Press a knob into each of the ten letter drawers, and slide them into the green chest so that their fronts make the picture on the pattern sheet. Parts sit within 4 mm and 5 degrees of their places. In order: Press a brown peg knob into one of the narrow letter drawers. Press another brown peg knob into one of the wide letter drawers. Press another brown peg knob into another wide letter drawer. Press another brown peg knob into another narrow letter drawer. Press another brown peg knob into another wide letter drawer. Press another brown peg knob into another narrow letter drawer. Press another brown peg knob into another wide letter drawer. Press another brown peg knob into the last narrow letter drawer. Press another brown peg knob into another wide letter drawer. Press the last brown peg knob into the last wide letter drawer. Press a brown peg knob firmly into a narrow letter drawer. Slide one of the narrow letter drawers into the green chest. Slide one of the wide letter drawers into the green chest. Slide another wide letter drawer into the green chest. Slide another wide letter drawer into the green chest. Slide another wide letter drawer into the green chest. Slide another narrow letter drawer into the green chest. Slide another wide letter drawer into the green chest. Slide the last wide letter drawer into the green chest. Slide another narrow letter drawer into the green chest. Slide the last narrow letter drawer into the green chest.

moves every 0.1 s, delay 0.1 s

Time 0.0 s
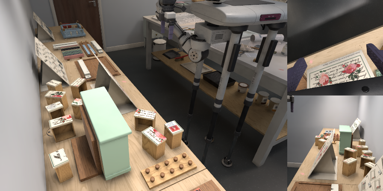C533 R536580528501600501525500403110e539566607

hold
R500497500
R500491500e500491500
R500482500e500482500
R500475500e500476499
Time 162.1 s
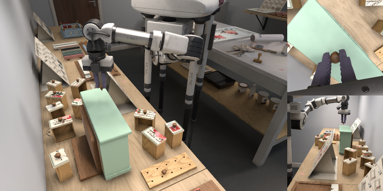C533 R458603427500600501599500490016e547563431

R467503536500495501500
R466502536500495501500e464500498
R465501537501495500500e459507496
R463501537501495500500
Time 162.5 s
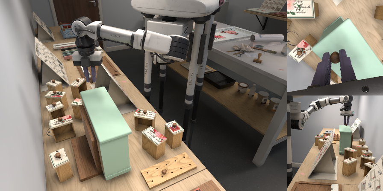C533 R445604442499600501600501497016e533562429

R463502537500495500500
R463506537500495501500e456503505
R464511536500495501500e454513503
R469523531500496501500
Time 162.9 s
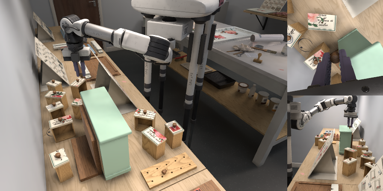C533 R428606459500600501600500505016e514563430

R477534524500497500500
R487543515500498500500
R494546507
R497543502
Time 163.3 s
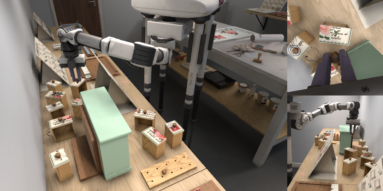C533 R419620468500600501600500510016e502569431

R498538500
R500532500
R501528500
R501523501
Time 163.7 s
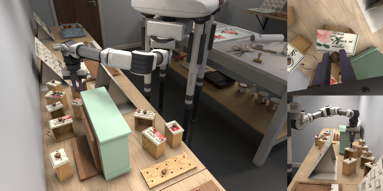C533 R419635468500600501600500509016e500576429

R500518501
R500512500
R500508499
hold
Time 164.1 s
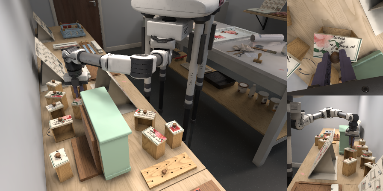C533 R419642468499600501600500509016e500580428

R500501499
hold
hold
R501502499
R502504499
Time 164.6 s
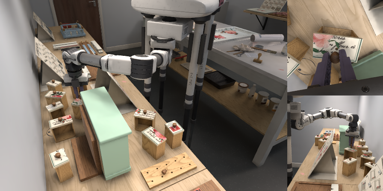C533 R419643468499600501600500509016e500581428

R502507499
R502509499
R501508499
R500505500
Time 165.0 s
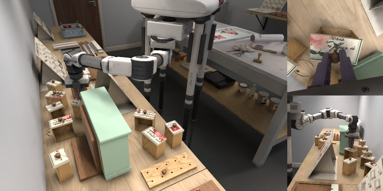C533 R420646468499600501600500509016e501582427

R500502500
hold
hold
R500501500
R501502500
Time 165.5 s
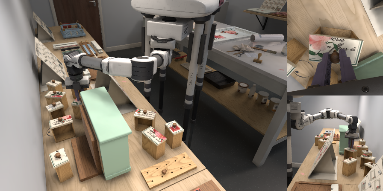C533 R420647467499600501600500509016e501582427

R501503500
R500503499
R500503499
R500505499
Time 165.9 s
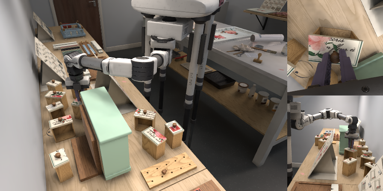C533 R420647467499600501600501509016e501583427

R500506499
hold
R500506500
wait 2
R500503499
R500499499
R500498499
R500498500
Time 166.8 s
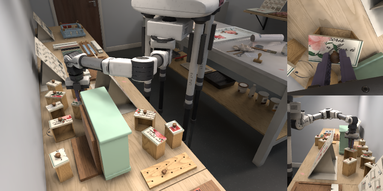C533 R420647467499600501600500509016e501583427

R500500501
R499502501
R499503500
R499503500
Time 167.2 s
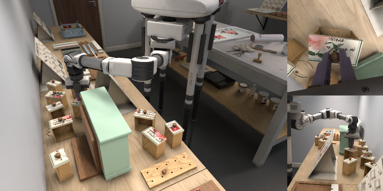C533 R420647467499600501600500509016e501582427

hold
R500503500
R500503500
R500502500
